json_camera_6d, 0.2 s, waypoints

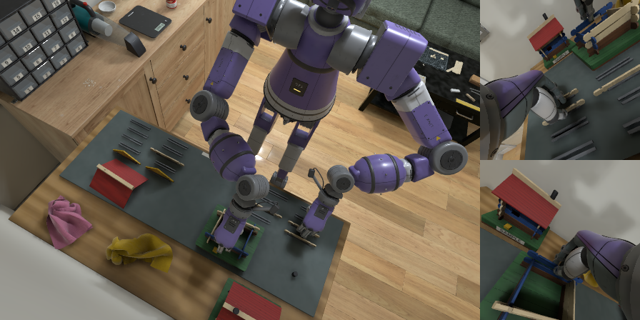R -39 254 849, -18 52 83, -49 69 -54, 0, tips 15 39 124, 25 52 126, 7 54 125, -10 43 55. L 217 227 959, -15 51 85, 44 -73 52, 13, tips 15 -33 124, 23 -60 125, 6 -60 125, -10 -41 66. Base. Camera 970, 11 -46 -88
{"right": {"position": [-0.039, 0.254, 0.849], "rotation": [0.856, 0.501, -0.129, -0.485, 0.690, -0.538], "gripper": 0.000, "thumb": [0.015, 0.039, 0.124], "index": [0.025, 0.052, 0.126], "middle": [0.007, 0.054, 0.125], "ring": [-0.010, 0.043, 0.055]}, "left": {"position": [0.217, 0.227, 0.959], "rotation": [-0.888, -0.445, 0.117, 0.436, -0.734, 0.521], "gripper": 0.013, "thumb": [0.015, -0.033, 0.124], "index": [0.023, -0.060, 0.125], "middle": [0.006, -0.060, 0.125], "ring": [-0.010, -0.041, 0.066]}, "base": [0.000, 0.000, 0.000]}

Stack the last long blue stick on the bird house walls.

{"right": {"position": [-0.039, 0.256, 0.853], "rotation": [0.856, 0.501, -0.128, -0.485, 0.690, -0.538], "gripper": 0.000, "thumb": [0.017, 0.052, 0.119], "index": [0.022, 0.046, 0.123], "middle": [0.006, 0.049, 0.123], "ring": [-0.010, 0.043, 0.056]}, "left": {"position": [0.217, 0.227, 0.959], "rotation": [-0.888, -0.445, 0.117, 0.436, -0.734, 0.521], "gripper": 0.012, "thumb": [0.015, -0.033, 0.125], "index": [0.023, -0.059, 0.125], "middle": [0.006, -0.061, 0.125], "ring": [-0.010, -0.041, 0.066]}, "base": [0.000, 0.000, 0.000]}
